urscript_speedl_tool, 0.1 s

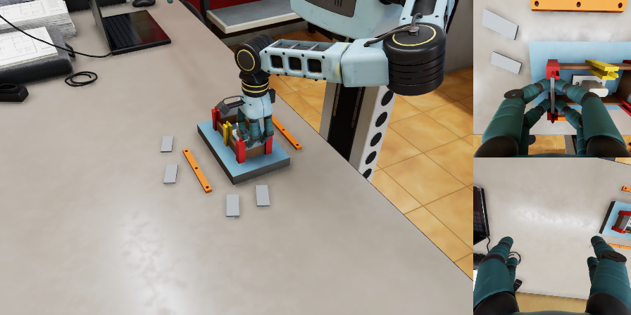R -211 367 1138, 0 100 0, 58 0 -82, 112, tips 19 -66 131, 19 66 131, -19 66 131, -19 -66 131. L 32 590 744, 0 100 0, -43 0 90, 3, tips 19 10 132, 19 -9 132, -19 -8 132, -19 11 131. Camera 680, -1 66 75, 100 2 0

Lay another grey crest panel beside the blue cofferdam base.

speedl(in_tool([0.000, 0.000, 0.000, 0.00, 0.00, 0.00]), a=5) # right
rq_move(0) # right
set_thumb([0.000, 0.000, 0.000]) # right
set_index([0.000, 0.000, 0.000]) # right
set_middle([0.000, 0.000, 0.000]) # right
set_ring([0.000, 0.000, 0.000]) # right
speedl(in_tool([0.000, 0.000, 0.000, 0.00, 0.00, 0.00]), a=5) # left
rq_move(255) # left
set_thumb([0.000, -0.038, -0.018]) # left
set_index([0.000, 0.060, -0.038]) # left
set_middle([0.000, 0.061, -0.039]) # left
set_ring([0.000, -0.060, -0.038]) # left
